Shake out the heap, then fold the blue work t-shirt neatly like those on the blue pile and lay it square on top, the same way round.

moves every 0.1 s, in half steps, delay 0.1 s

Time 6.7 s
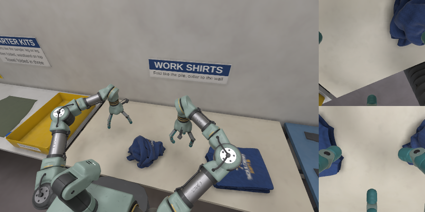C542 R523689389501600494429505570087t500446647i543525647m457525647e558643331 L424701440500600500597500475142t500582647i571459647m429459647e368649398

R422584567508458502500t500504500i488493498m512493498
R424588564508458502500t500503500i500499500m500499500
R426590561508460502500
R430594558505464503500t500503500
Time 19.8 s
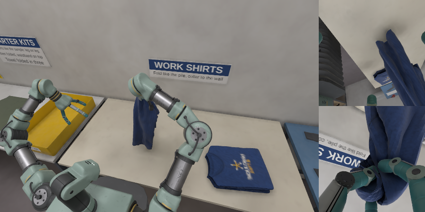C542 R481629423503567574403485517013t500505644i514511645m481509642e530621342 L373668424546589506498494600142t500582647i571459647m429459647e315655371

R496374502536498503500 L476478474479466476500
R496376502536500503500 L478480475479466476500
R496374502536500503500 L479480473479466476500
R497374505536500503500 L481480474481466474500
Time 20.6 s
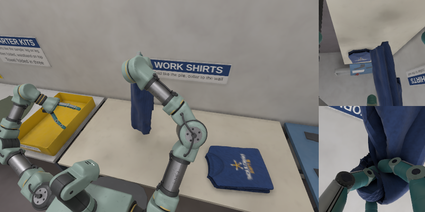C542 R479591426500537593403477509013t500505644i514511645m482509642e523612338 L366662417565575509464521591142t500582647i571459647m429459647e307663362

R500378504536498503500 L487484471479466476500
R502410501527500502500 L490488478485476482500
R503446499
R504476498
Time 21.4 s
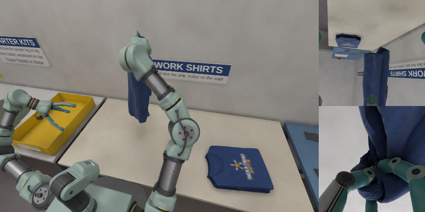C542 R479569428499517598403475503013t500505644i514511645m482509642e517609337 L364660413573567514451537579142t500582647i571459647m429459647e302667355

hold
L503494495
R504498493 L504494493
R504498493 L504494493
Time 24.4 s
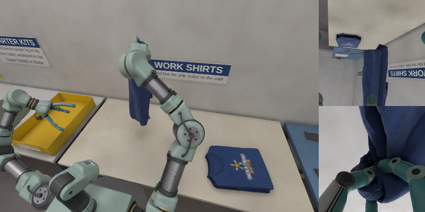C542 R478576425499517599403475504013t500505643i514511645m482510642e522611337 L364660412573567514451537579142t500582647i571459647m429459647e302667355

R496634460m520489488
R494592471
R497534489
R502466513
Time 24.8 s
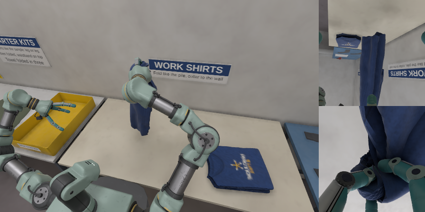C542 R477595420499517599403475503013t500505644i514511645m482510642e534618336 L364659412573567514451537579142t500582647i571459647m429459647e302667355

R509416531
R514384543
R517374550
R516372551e403452507
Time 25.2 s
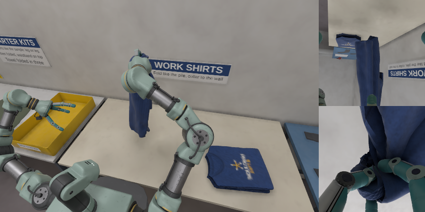C542 R478584425499518598403475504013t500505644i514511645m482510642e529615337 L364659412573567514451537579142t500582647i571459647m429459647e302667355

R514398539e413458501
R510434522e443470498
R504494493
R500552469
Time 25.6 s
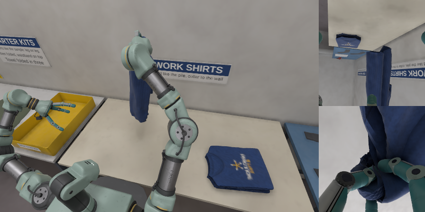C542 R479570432499518598403475503013t500505644i514511645m482510642e516609337 L364660412573567514451537579142t500582647i571459647m429459647e302667355

R495596450502500501500
R493620442
R488628439
R487616443
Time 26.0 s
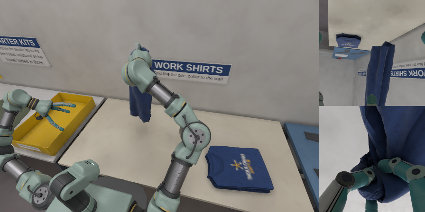C542 R479584426499517599403475503013t500505644i514511645m482510642e526612335 L364659412573567514451537579142t500582647i571459647m429459647e302666355

R492580460
R497528482
R505466510
R511416532
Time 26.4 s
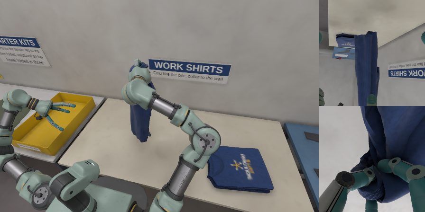C542 R477596420499517599403475503013t500505644i514511645m482510642e535616334 L364659412573567514451537579142t500582647i571459647m429459647e302667355

R514384546
R514372550
R516370551
R514396539
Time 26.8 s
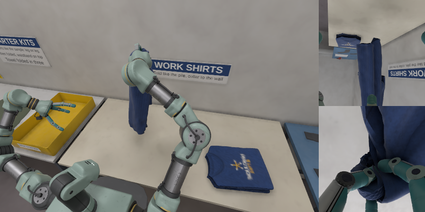C542 R479580428499518598403475503013t500505644i514511645m482510642e526612336 L364659412573567514451537579142t500582647i571459647m429459647e302667355

hold
R504496493i466478473
R500554469
R495598450
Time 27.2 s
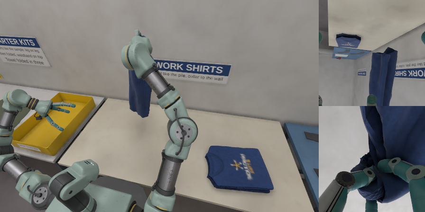C542 R479571431499518598403475503013t500505644i514510645m482510642e516608338 L364660412573567514451537579142t500582647i571459647m429459647e302667355

R493622442e590538482
R488630439
R487616443
R492580460
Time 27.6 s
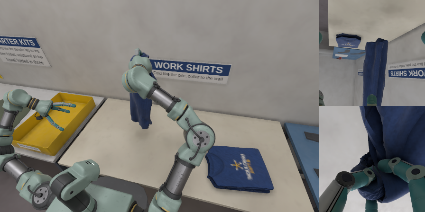C542 R478589423499517599403475503013t500505644i514510645m482510642e530613335 L364659412573567514451537579142t500582647i571459647m429459647e302667355

R497524482
R503452507
R509396524
R511358532
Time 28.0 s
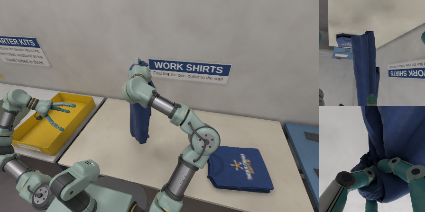C542 R477593421499517598403475503013t500505644i514510645m482510642e534616334 L364659412573567514451537579142t500582647i571459647m429459647e302667355

R510346534
R509378524
R506424513
hold
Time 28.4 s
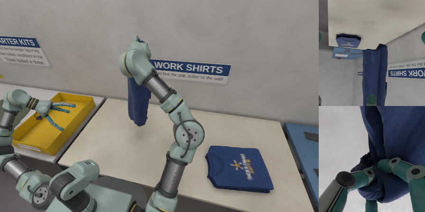C542 R478572427499518598403475503013t500505644i514510645m482510642e521608335 L364659412573567514451537579142t500582647i571459647m429459647e302667355

hold
R507494497
hold
hold
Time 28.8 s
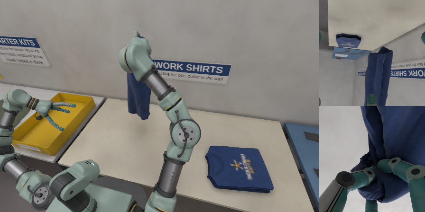C542 R479569427499518598403475503013t500505644i514510645m482510642e518607335 L364659412573567514451537579142t500582647i571459647m429459647e302667355

hold
hold
hold
hold
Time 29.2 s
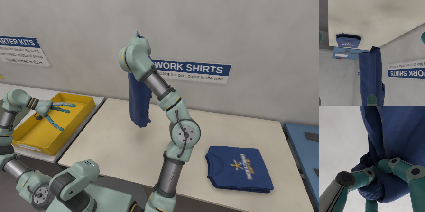C542 R478569427499517598403475503013t500505644i514510645m482510642e518607335 L364659412573567514451537579142t500582647i571459647m429459647e302667355

hold
hold
hold
hold
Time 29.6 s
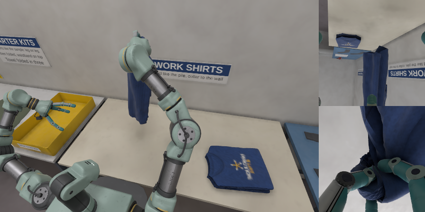C542 R479569427499517598403475503013t500505644i514510645m482510642e518607335 L364659412573567514451537579142t500582647i571459647m429459647e302667355

hold
hold
hold
hold
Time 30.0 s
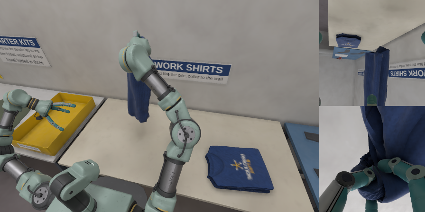C542 R479569427499518598403475503013t500505644i514510645m482510642e518607335 L364659412573567514451537579142t500582647i571459647m429459647e302667355

hold
hold
hold
hold
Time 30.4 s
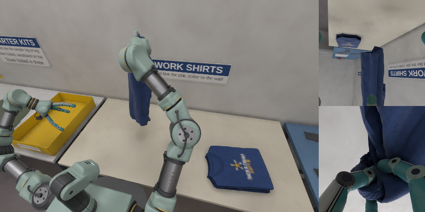C542 R479569427499518598403475503013t500505644i514510645m482510642e518607335 L364659412573567514451537579142t500582647i571459647m429459647e302667355

hold
hold
hold
hold
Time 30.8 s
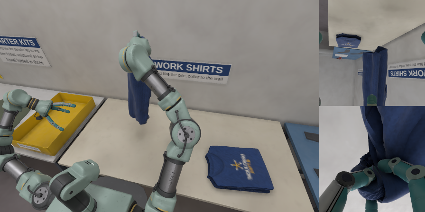C542 R479569427499518598403475503013t500505644i514510645m482510642e518607335 L364659412573567514451537579142t500582647i571459647m429459647e302667355

hold
hold
hold
hold
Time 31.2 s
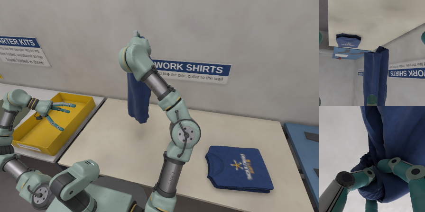C542 R479569427499518598403475503013t500505644i514510645m482510642e518607335 L364659412573567514451537579142t500582647i571459647m429459647e302667355

hold
hold
hold
hold
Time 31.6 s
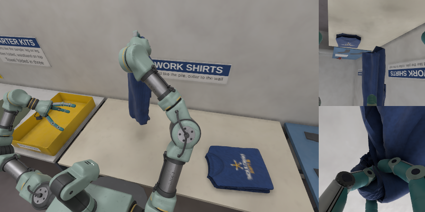C542 R479569427499518598403475503013t500505644i514510645m482510642e518607335 L364659412573567514451537579142t500582647i571459647m429459647e302667355

hold
hold
hold
hold
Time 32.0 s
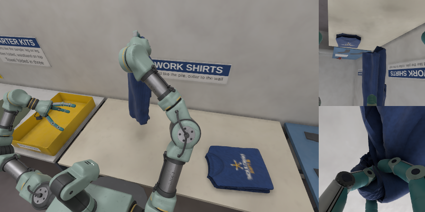C542 R479569427499518598403475503013t500505644i514510645m482510642e518607335 L364659412573567514451537579142t500582647i571459647m429459647e302667355

hold
hold
hold
hold
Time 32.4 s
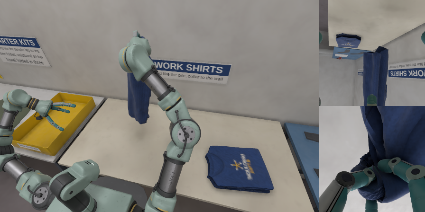C542 R479569427499518598403475503013t500505644i514510645m482510642e518607335 L364659412573567514451537579142t500582647i571459647m429459647e302667355

R505498515502498485500
R507498535503496472500 L502498497501500503500
R507502554504496458500
R507504558505496454500 L501498498500500504500
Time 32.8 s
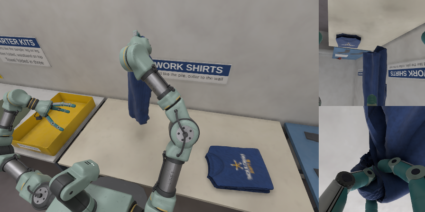C542 R479569430499517599402483502013t500505644i514510645m482509642e517607336 L364659412573567514451537579142t500582647i571459647m429459647e302667355

R506508560506496452500
R508510556507494450500 L502498497
R507514554507494450500 L503500495501500503500
R508516552507494450500 L503500495500500504500
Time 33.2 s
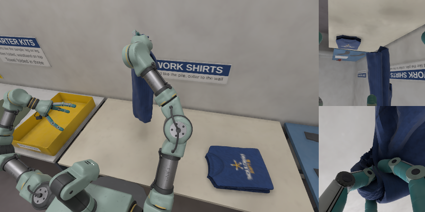C542 R480571440500515599400509499012t500505644i514511645m482509642e513609340 L364660412572568514450537579142t500582647i571459647m429459647e302666356

R507520551507496450500 L502502497
R507524551505496449500
R506526548505496449500 L502502497498500503500
R505526545504494451500 L502502497
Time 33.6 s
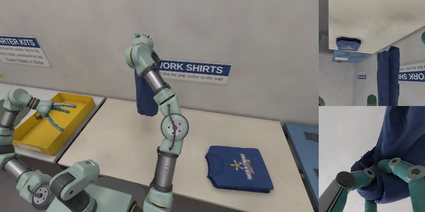C542 R481574449502512599406535497013t500505643i514511645m482508642e510612344 L364660412571570513450536579142t500582647i571459647m429459647e302666356

R506530544506494452500 L502502497500500504500
R506530541506494452500 L502502497
R506534541507494450500 L502502497500500504500
R505536538507494450500 L502504497
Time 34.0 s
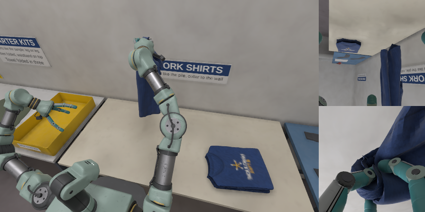C542 R481579456501510600419558495013t500506643i514511645m482507642e510615348 L364661412569571513449535579142t500582647i571459647m429459647e303666356

R503538537507494450500 L502504497
R504540535506496452500 L502504497501500503500
R504540533504496451500 L502504497500500504500
R505542531504496451500 L502504497
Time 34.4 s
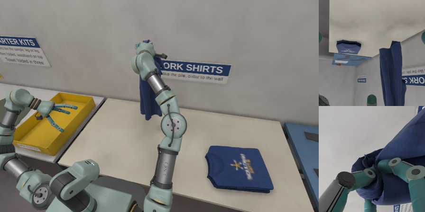C542 R482585463501507600437578495013t500506643i514511645m482507642e511619351 L364662412568572513449535578142t500582647i571459647m429459647e303666356

R504544528505494449500 L502504497500500504500
R505544526504494451500 L502506497
R503546525504494455500 L502506497500500504500
R503550523500496461500t500521483i466477473 L502506497500500504500
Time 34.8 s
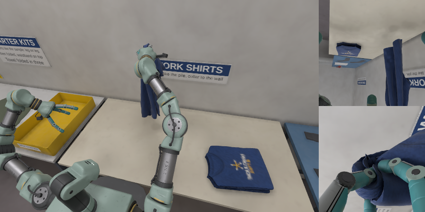C542 R482592468500505600460591495013t500506643i514511645m482507642e512622354 L364664412567573512448534578142t500582647i571459647m429459647e303666356

R501558522498496473500 L502506497499500506500
R501568522491498483500 L505508496499500509500
R501584522487498494500 L508510495498500511500
R502596520485500498500 L509512496497500512500
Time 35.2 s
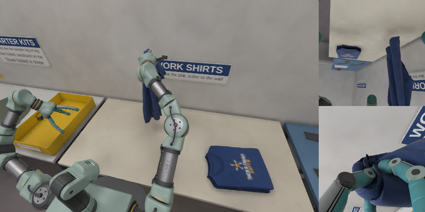C542 R482602472499507600474596493013t500507643i514511646m481506642e514626356 L364665412564576512447533578142t500582647i571459647m429459647e303666357

R502610520486500501500e511536521 L509514496497500512500
R501616517486500501500i466477472 L509514496497500512500
R501622514486500501500 L510514495499500513500
R500624512484500500500 L510516495500500512500
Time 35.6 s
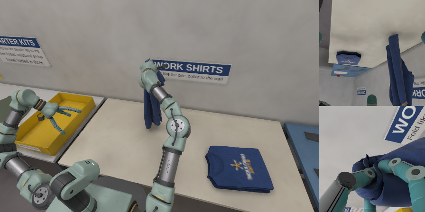C542 R482619476499515599474596485013t500507643i514511646m481506642e516631359 L365668412559580511445530578142t500582647i571459647m429459647e304665358

R499624509484500500500 L510516495500500512500
R501618505484500500500 L510516495498500511500
R498610499482500499500 L508516495497498512500
R497604493481500500500 L508516495497498512500
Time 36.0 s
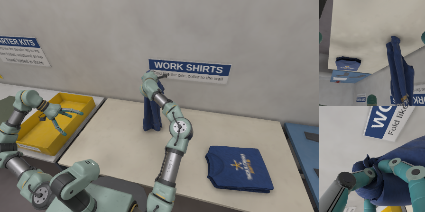C542 R482639478499523597474594477013t500507643i514511646m481506642e519638361 L366671412554583510443527577142t500582647i571459647m429459647e304665359

R492598481479500499500 L508514495496498511500
R489596472477500500500 L508514495497498510500
R483592459477500500500 L508514495497498510500
R480590448477500500500e510506499 L508514495498498511500
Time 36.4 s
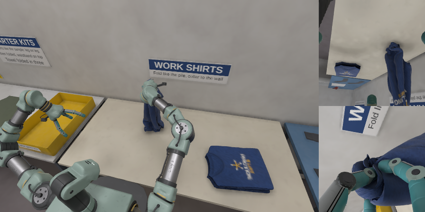C542 R480655476499534594475591467013t500507643i514511646m481506642e522643363 L367674411549587509440526576142t500582647i571459647m429459647e305665360

R476588439477500500500 L508516495497498512500
R474586431477500500500 L508516495497498512500
R472586427477500500500 L508516495496498511500
R472586422475500499500 L507514497497498510500
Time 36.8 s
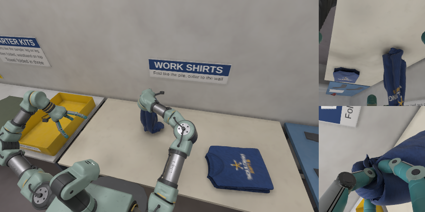C542 R476669467499545589475586456013t500507643i514511646m481506642e524643362 L368677411543590508438523575142t500582647i571459647m429459647e306664361

R471586420475500499500 L507514497497498510500
R470586419475500499500 L507514497498496511500
R471584420475500499500 L508516495498496511500
R473584421477500500500 L508514495497498512500
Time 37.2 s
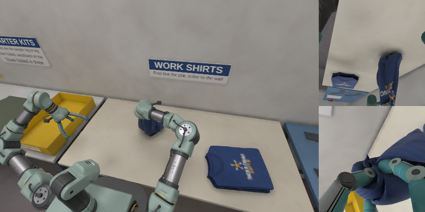C542 R471683455499556583475580446014t500507643i514511646m481506642e526644361 L368680411539592507436521574142t500582647i571459647m429459647e307664362

R477582423477500500500e500510504 L508514495497498512500
R479582427476500502500e499514506 L508512495497498512500
R481582428476500502500e498516508 L509512496497498512500
R481582428476498502500e499522509 L509512496497498512500
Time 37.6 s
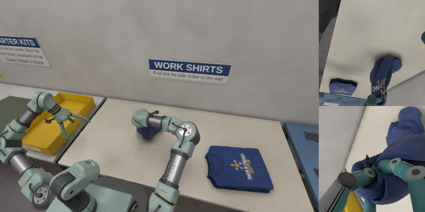C542 R468697444499566576475573436014t500507643i514511646m481506642e527645361 L369682411533594506434518573142t500582647i571459647m429459647e308663364

R482580426476498502500 L509512496497498512500
R483580427476498502500 L507512497497498512500
R483578424476498502500 L507512497498498511500
R484578422477500503500 L507512497497498512500
